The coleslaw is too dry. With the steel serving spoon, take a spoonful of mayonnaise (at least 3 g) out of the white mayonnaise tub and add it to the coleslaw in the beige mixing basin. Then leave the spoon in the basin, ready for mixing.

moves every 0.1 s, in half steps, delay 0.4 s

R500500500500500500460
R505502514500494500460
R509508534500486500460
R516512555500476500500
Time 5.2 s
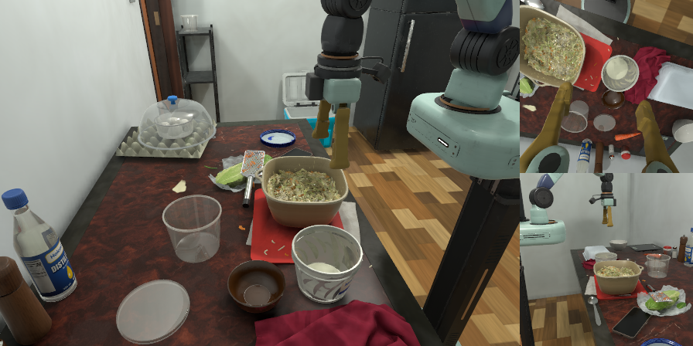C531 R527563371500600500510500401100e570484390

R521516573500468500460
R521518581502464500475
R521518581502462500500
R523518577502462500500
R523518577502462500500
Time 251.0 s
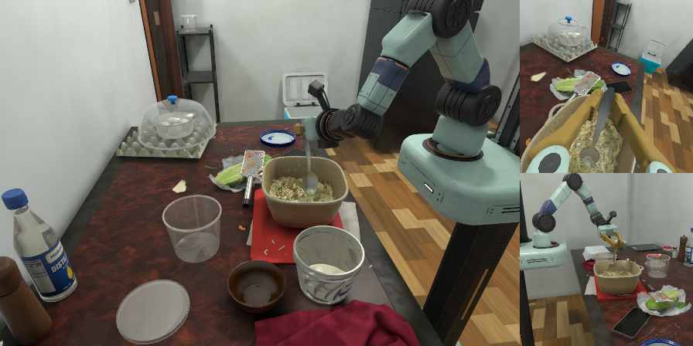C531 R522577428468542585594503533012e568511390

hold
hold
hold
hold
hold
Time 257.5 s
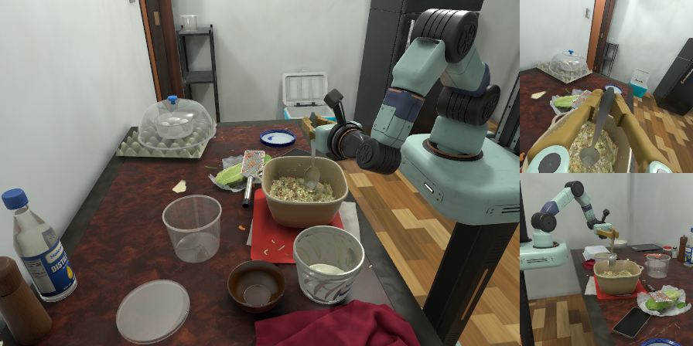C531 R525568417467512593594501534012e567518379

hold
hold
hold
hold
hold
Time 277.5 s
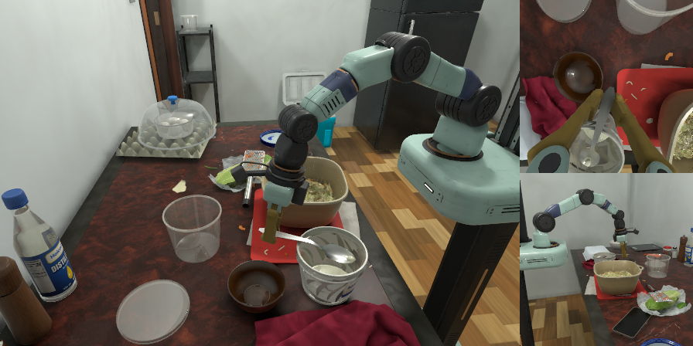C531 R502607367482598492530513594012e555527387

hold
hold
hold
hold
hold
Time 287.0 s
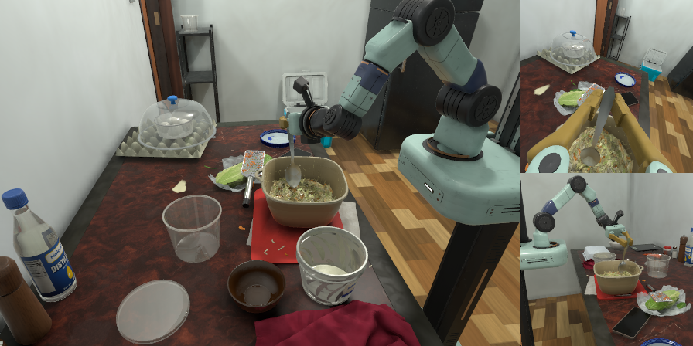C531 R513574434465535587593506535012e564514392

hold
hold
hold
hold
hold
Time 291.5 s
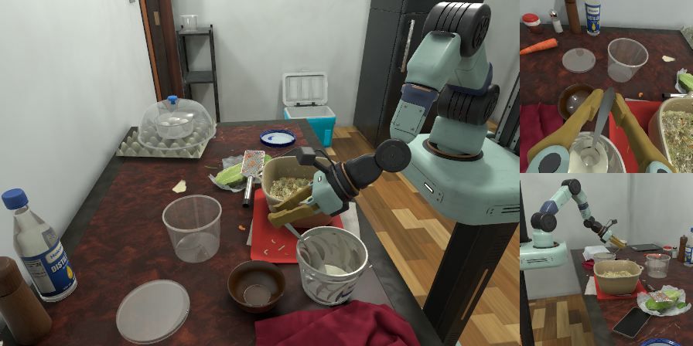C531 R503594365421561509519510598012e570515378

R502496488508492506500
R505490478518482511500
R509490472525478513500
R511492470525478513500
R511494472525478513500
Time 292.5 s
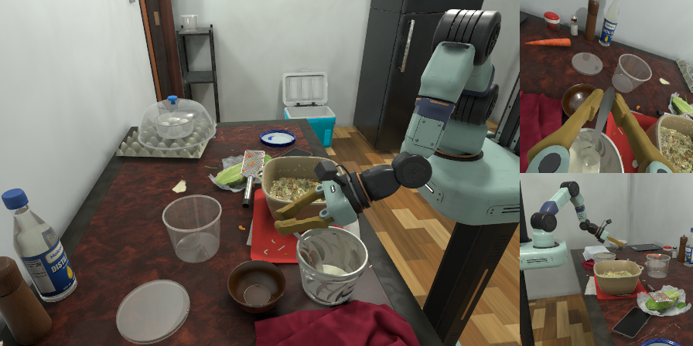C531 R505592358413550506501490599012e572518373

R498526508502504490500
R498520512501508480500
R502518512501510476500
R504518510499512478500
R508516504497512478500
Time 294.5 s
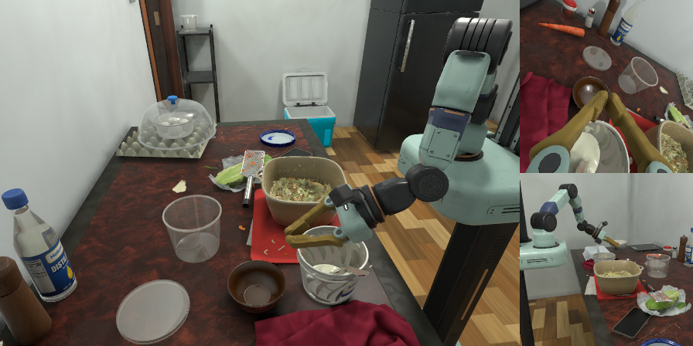C531 R509595352415553505491476597000e574520369

hold
hold
hold
hold
hold
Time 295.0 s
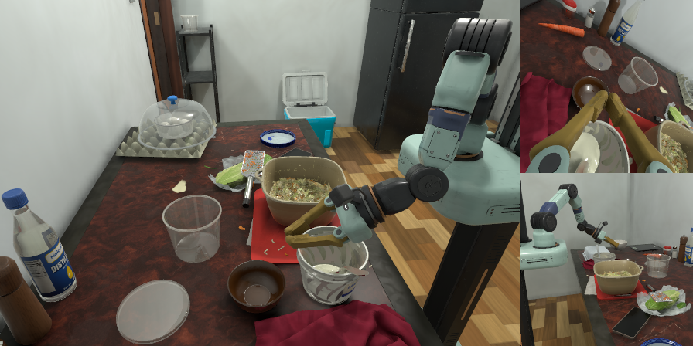C531 R509595352415553505491476597000e574520369

hold
hold
hold
hold
hold
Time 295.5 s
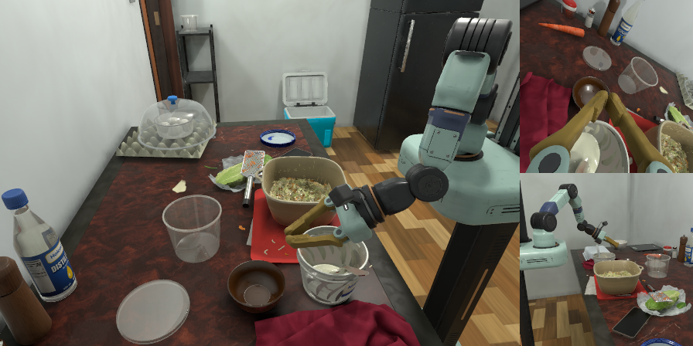C531 R509595352415553505491476597000e574520369

hold
hold
hold
hold
hold
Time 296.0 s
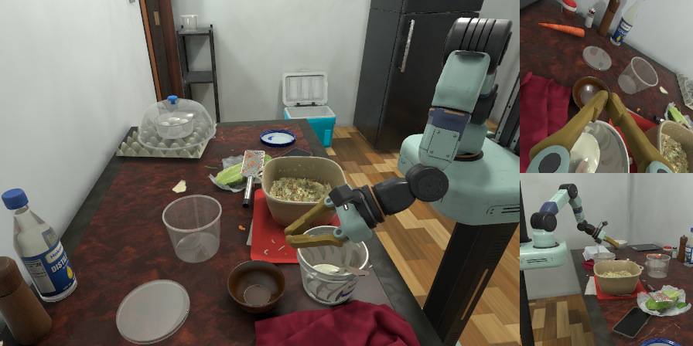C531 R509595352415553505491476597000e574520369

hold
hold
hold
hold
hold
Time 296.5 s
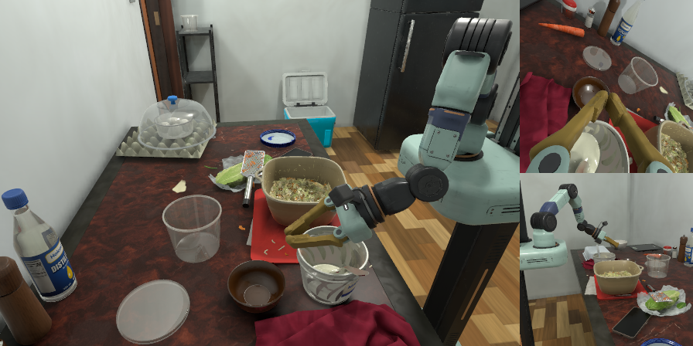C531 R509595352415553505491476597000e574520369

hold
hold
hold
hold
hold
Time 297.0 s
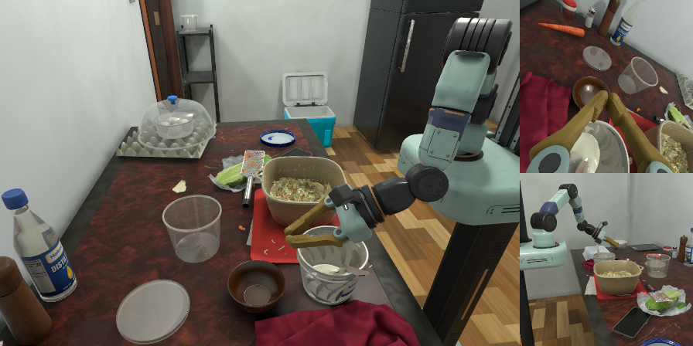C531 R509595352415553505491476597000e574520369

hold
hold
hold
hold
hold
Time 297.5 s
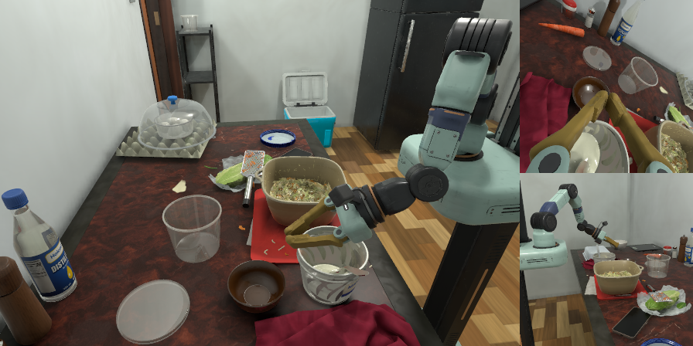C531 R509595352415553505491476597000e574520369

hold
hold
hold
hold
hold
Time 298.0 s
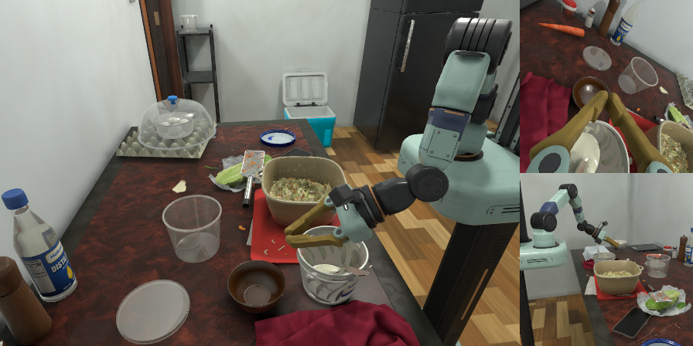C531 R509595352415553505491476597000e574520369

hold
hold
hold
hold
hold
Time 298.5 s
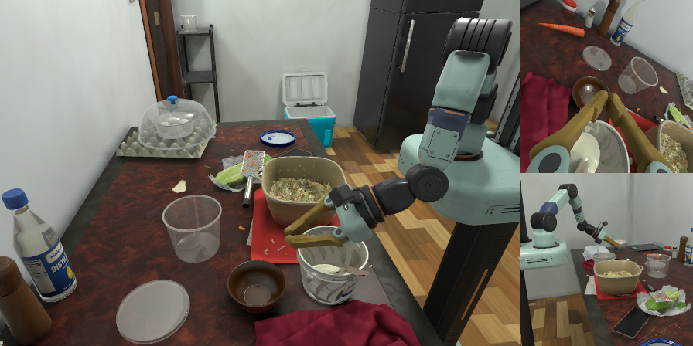C531 R509595352415553505491476597000e574520369

hold
hold
hold
hold
hold
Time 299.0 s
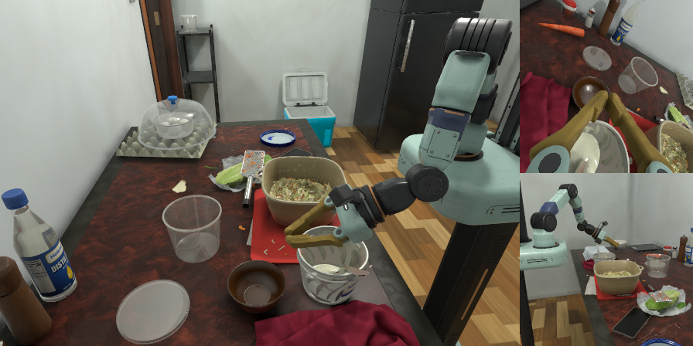C531 R509595352415553505491476597000e574520369

hold
hold
hold
hold
hold
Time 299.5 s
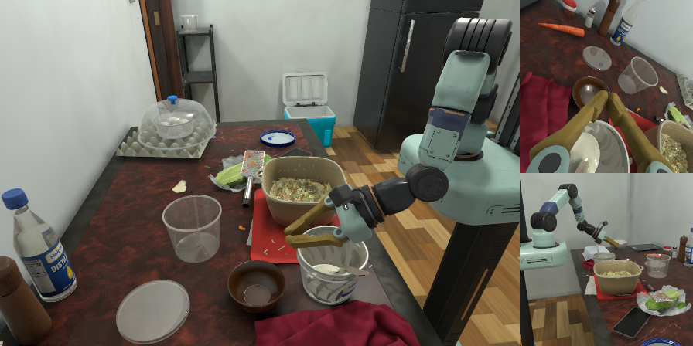C531 R509595352415553505491476597000e574520369

hold
hold
hold
hold
hold
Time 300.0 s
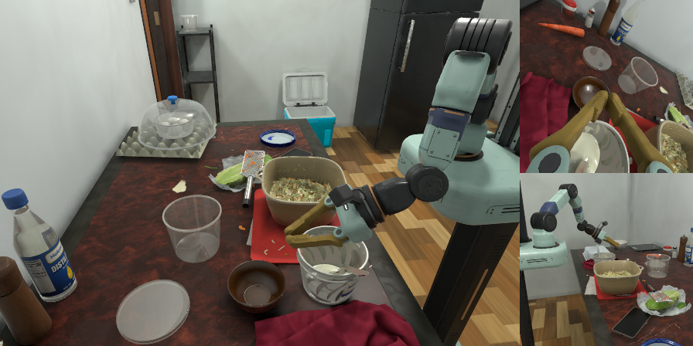C531 R509595352415553505491476597000e574520369

hold
hold
hold
hold
hold
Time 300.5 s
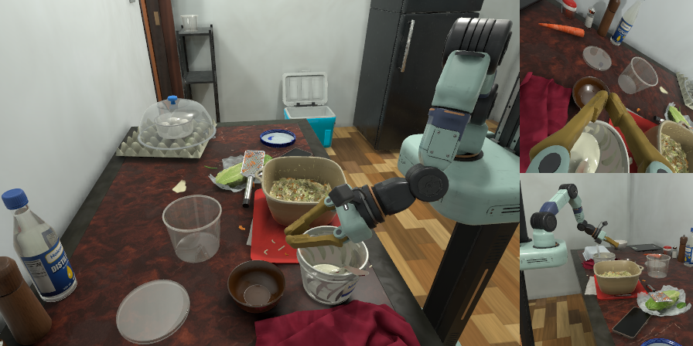C531 R509595352415553505491476597000e574520369

hold
hold
hold
hold
hold
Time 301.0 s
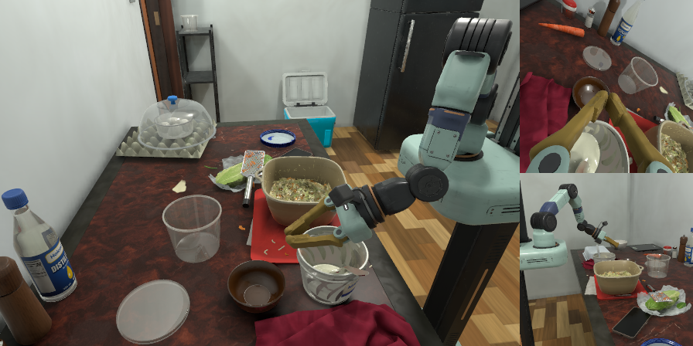C531 R509595352415553505491476597000e574520369

hold
hold
hold
hold
hold
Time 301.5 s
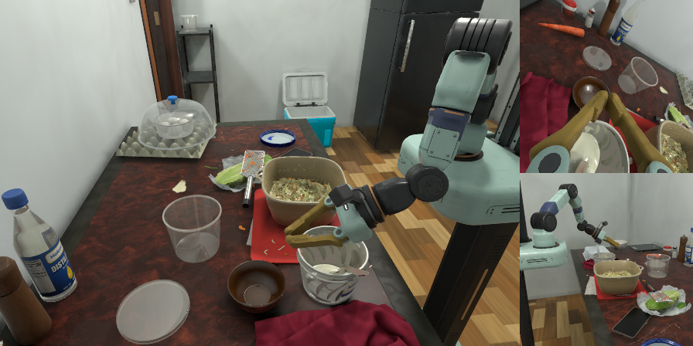C531 R509595352415553505491476597000e574520369

hold
hold
hold
hold
hold
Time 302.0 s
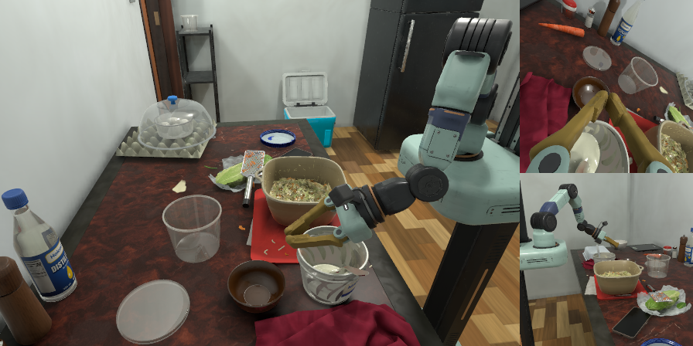C531 R509595352415553505491476597000e574520369

hold
hold
hold
hold
hold
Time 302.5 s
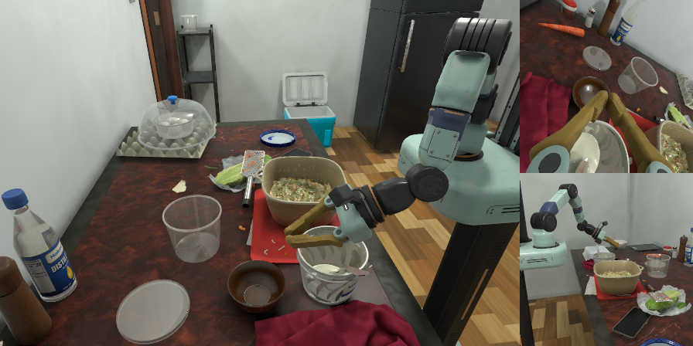C531 R509595352415553505491476597000e574520369

hold
hold
hold
R502496496500494492534
R504490492499486486500
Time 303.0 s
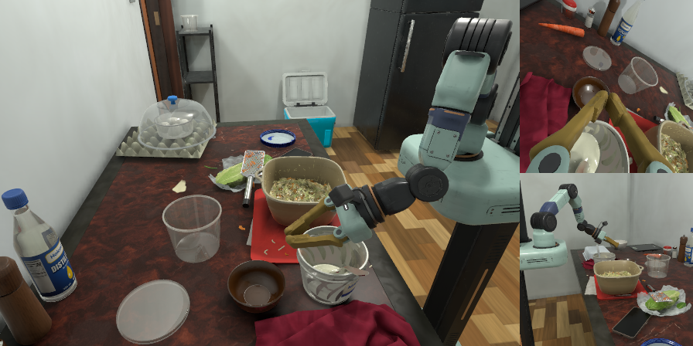C531 R509595352415553505491476597000e574520369

R506484488499478480500
R508482488499474476500
R509480486499470476500
R511482486497468478500
R513484485497466480500
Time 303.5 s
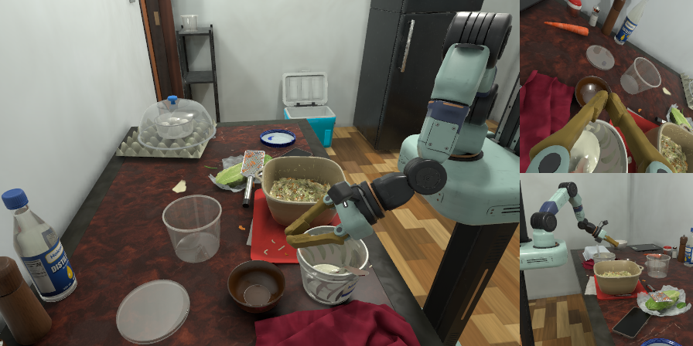C531 R509594351418557501485477596000e574517371

R518484487499466482500
R522488491499466484500
R524490495499466484500
R526494497499464484500
R526494497497464486500
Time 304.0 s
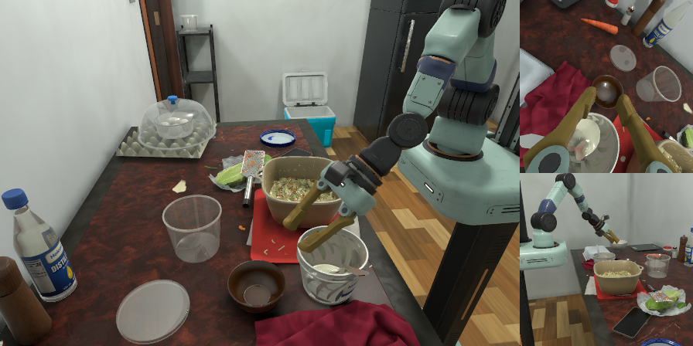C531 R512589347434572479455484588034e576509382

R526496497497464486500
R528498497495464486500
R528502499495464486500
R526504499494464488500
R524506499494464488500
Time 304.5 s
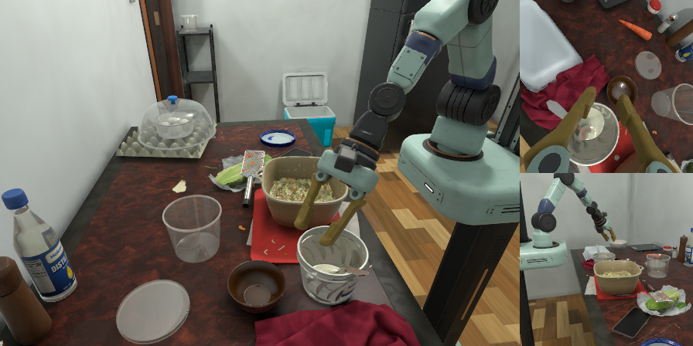C531 R519587345457580459425494566034e576505390

R524508497492464488500
R522512497489464486500
R520514499489466486500
R516516499488466488500
R514518499486466491500
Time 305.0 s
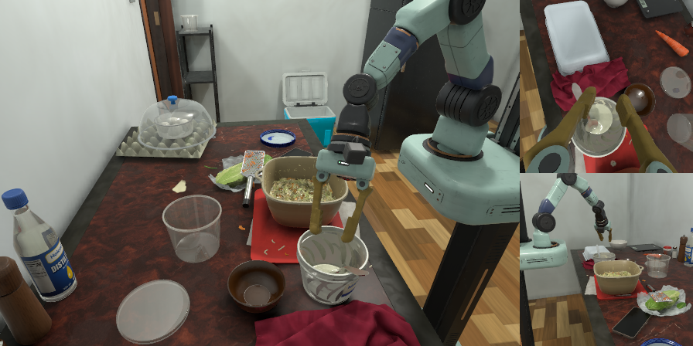C531 R526587344480581445409505541034e573506392

R514518497484466491500
R514516497484466493500
R512516500482468495500
R512514500482470495500
R508512500486474497500
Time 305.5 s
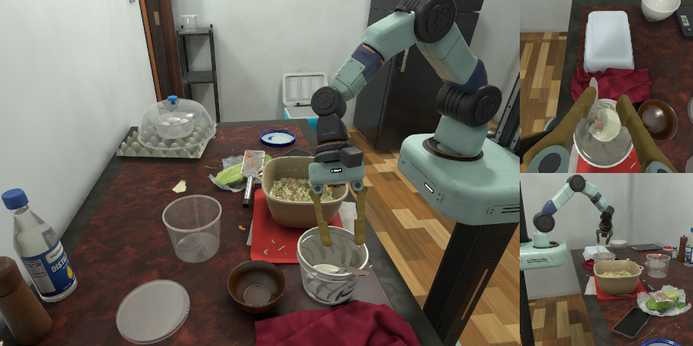C531 R531591344508575435402518508034e563514393

R506508500490482500500
R504504500494490500500
hold
hold
hold
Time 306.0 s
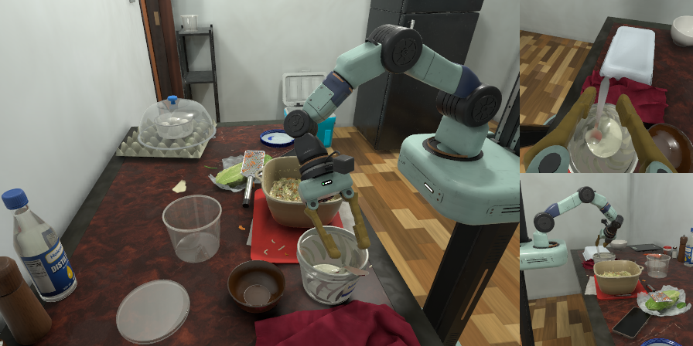C531 R534595343533563430406522475034e553527394

hold
hold
hold
hold
hold
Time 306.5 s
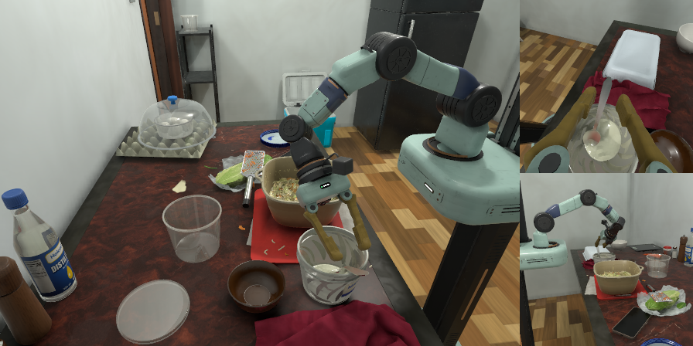C531 R534595343535562430406521472034e553528394

hold
hold
hold
hold
hold
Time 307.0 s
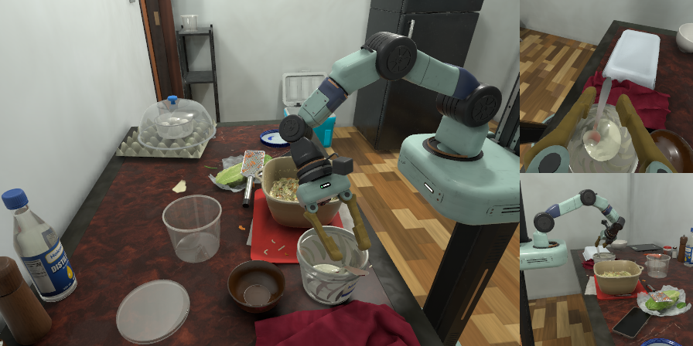C531 R534595343535562430406521472034e553528394

hold
hold
hold
R504508492498500500500
R509516484496500498500
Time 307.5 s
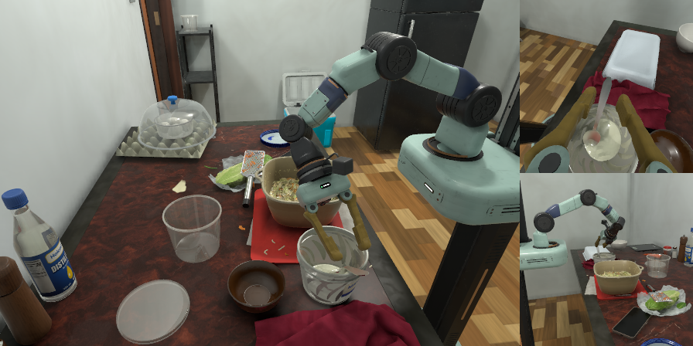C531 R534595343535562430406521472034e553528394

R515522475
R517524471498502498500
R513520473
R509516482
R506508492
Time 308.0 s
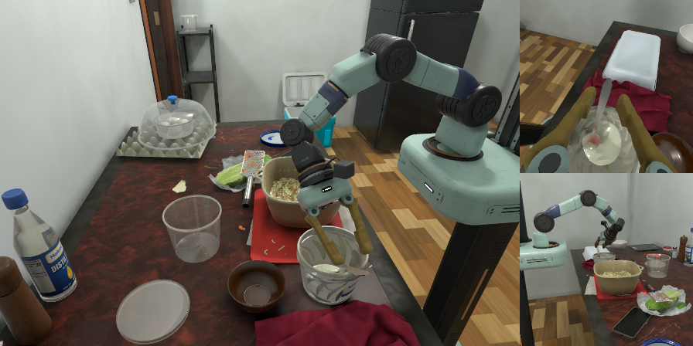C531 R535597342535561429407521471034e553529393

hold
R500500500
hold
hold
R500500500500500500466
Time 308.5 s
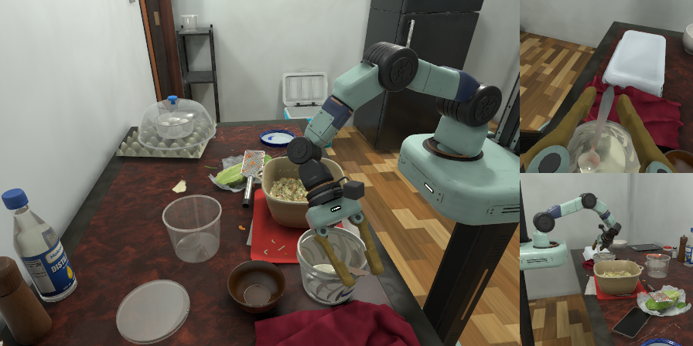C531 R538602336535560428407522472034e552531389

hold
hold
hold
hold
hold
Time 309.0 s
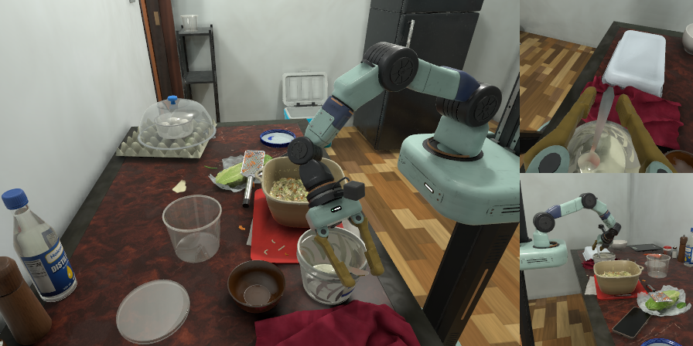C531 R538602336535560428406522472034e552531389

hold
hold
hold
hold
hold
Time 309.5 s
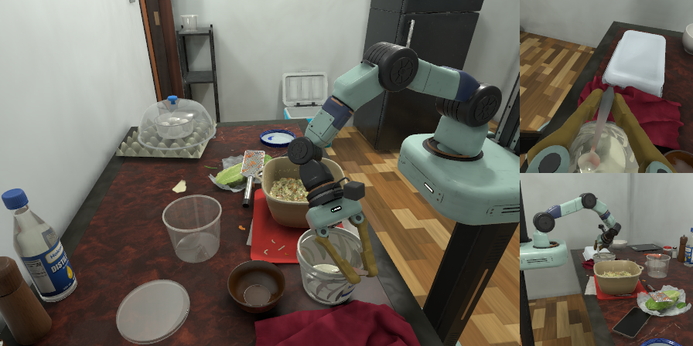C531 R538602336535560428406522472013e552531389

hold
hold
hold
hold
hold
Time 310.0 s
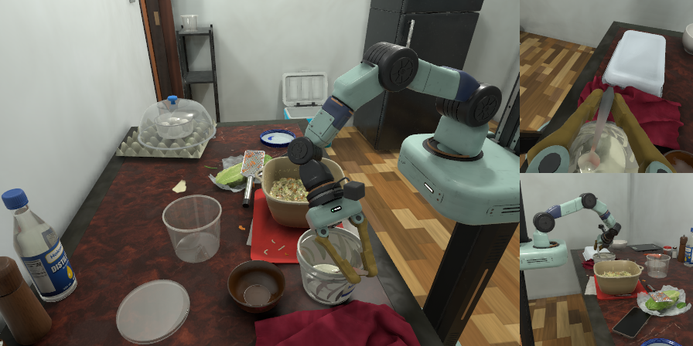C531 R538602336535560428406522472013e552531389

hold
hold
hold
hold
hold
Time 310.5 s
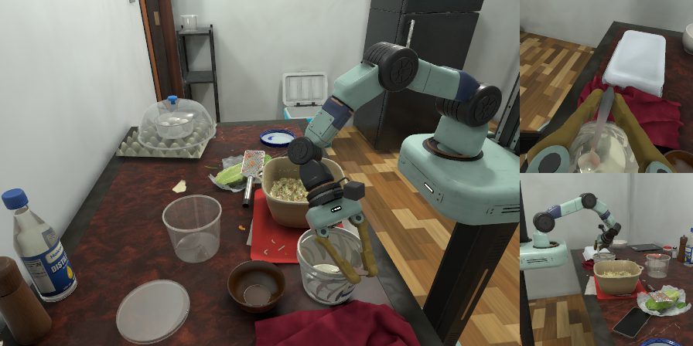C531 R538602336535560428406522472013e552531389

hold
hold
hold
hold
hold
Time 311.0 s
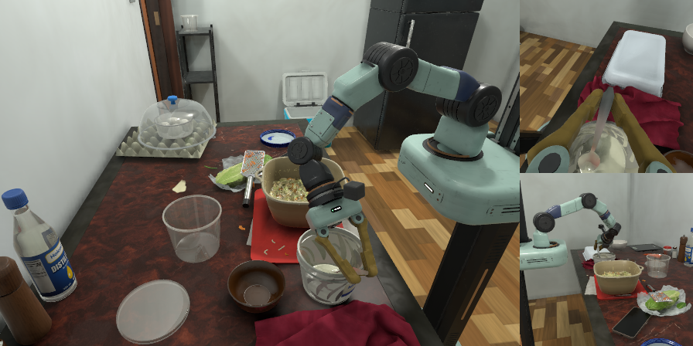C531 R538602336535560428406522472013e552531389

hold
hold
hold
hold
hold
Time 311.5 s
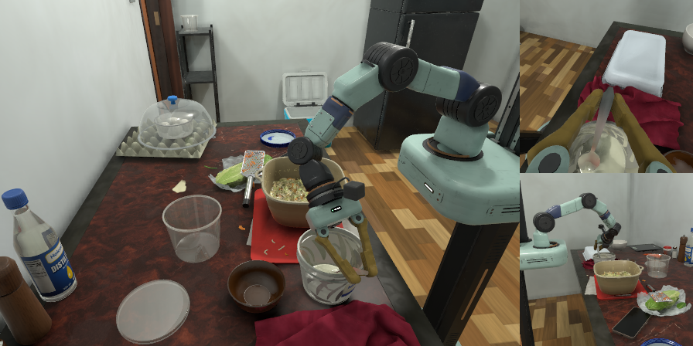C531 R538602336535560428406522472013e552531389

hold
hold
hold
hold
hold
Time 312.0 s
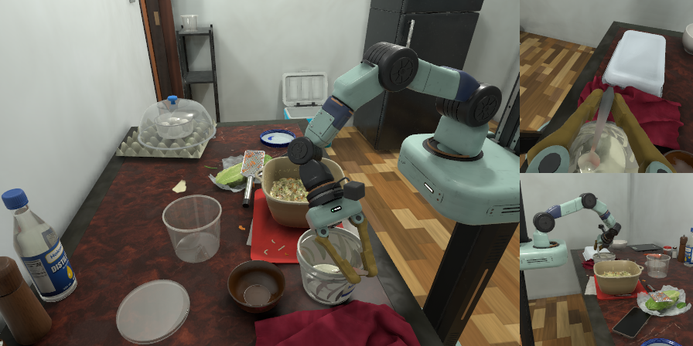C531 R538602336535560428406522472013e552531389

hold
hold
hold
hold
hold
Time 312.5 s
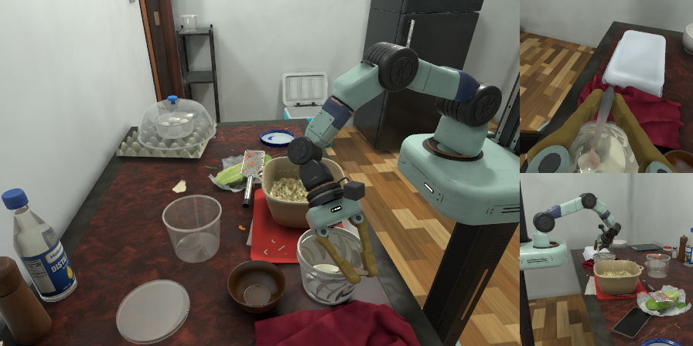C531 R538602336535560428406522472013e552531389

hold
hold
hold
hold
hold
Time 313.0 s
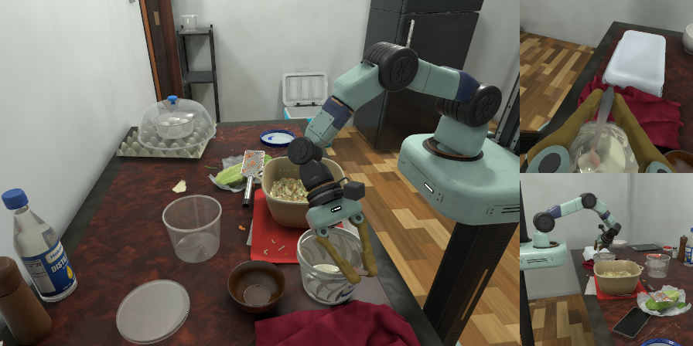C531 R538602336535560428406522472013e552531389

R496484498
R490466494
R486450491
R483444487500502500500
R477462485506512502500
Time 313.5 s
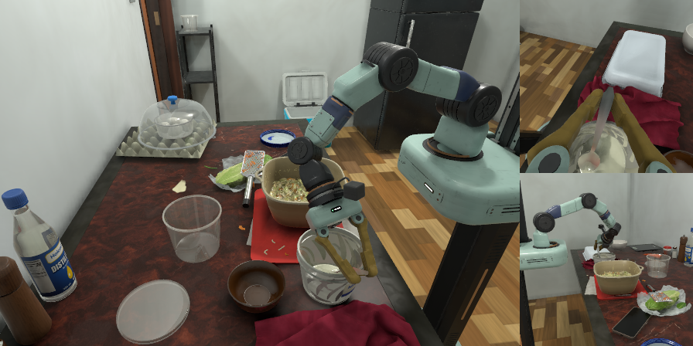C531 R538602336535560428406522472013e552531389

R473488485510524502500
R469502487512530504500
R468504489514534503500
R466502493514534503500
R464502495512534504500
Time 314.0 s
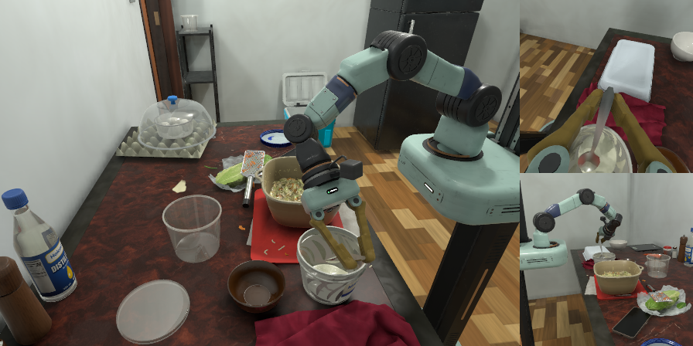C531 R534591333532562428405522476013e555526389

R464500499510536504500
R464498503510536506500
R464498505508536506500
R464498505508536504500
R462502507508536504500
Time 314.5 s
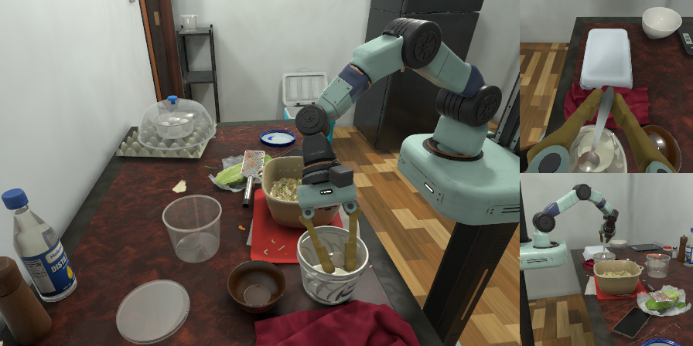C531 R525592331510571430402521507013e559521388

R462504509506536504500
R464506513504536504500
R467508517504536504500
R467510521506536502500
R467510523506536502500
